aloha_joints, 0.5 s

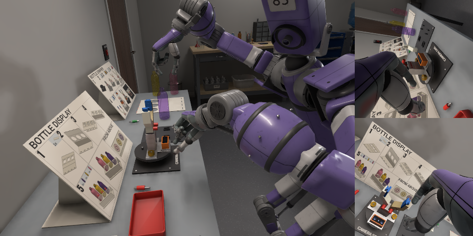R joints 150 25 -80 93 -97 97 -114, 532 -36 1188, 0 0 -100, 100 0 0, 19, tips 15 22 124, 16 68 124, 6 44 74, -10 40 66. L joints 92 68 -48 125 86 -53 -50, 514 164 1018, 67 -2 -74, -1 100 -4, 22, tips 15 -18 125, 15 -68 126, 6 -43 75, -10 -40 66. Torso joints 365. Base. Camera 504 721 1354, 0 -91 -41, -100 3 -7
[1.611, 1.193, -0.840, 2.183, 1.500, -0.924, -0.872, 0.23, 0.015, -0.018, 0.125, 0.015, -0.068, 0.126, 0.006, -0.043, 0.075, -0.010, -0.040, 0.066, 2.614, 0.444, -1.396, 1.617, -1.692, 1.690, -1.988, 0.20, 0.015, 0.022, 0.124, 0.016, 0.068, 0.124, 0.006, 0.044, 0.074, -0.010, 0.040, 0.066, 0.365, 0.000, 0.000, 0.000]

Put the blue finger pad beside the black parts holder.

[1.611, 1.193, -0.840, 2.183, 1.501, -0.924, -0.872, 0.11, 0.015, -0.028, 0.125, 0.015, -0.066, 0.126, 0.006, -0.043, 0.074, -0.010, -0.040, 0.067, 2.513, 0.428, -1.451, 1.487, -1.793, 1.569, -2.095, 0.22, 0.015, 0.022, 0.125, 0.014, 0.073, 0.125, 0.006, 0.044, 0.075, -0.010, 0.040, 0.066, 0.366, 0.000, 0.000, 0.000]
